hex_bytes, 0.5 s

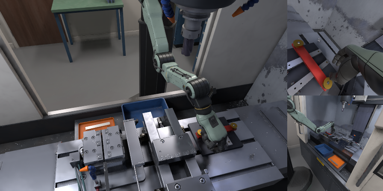R 293 712 406, -1 100 0, 55 0 -83, 36, tips 21 32 147, 31 87 150, 9 87 150, -13 49 79. Base. Camera 1730, 1 73 69, 100 -2 0

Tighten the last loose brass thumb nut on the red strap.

77C6D47FA80D7FD3D0A397F37CD80A800800800800800800800800800800800800
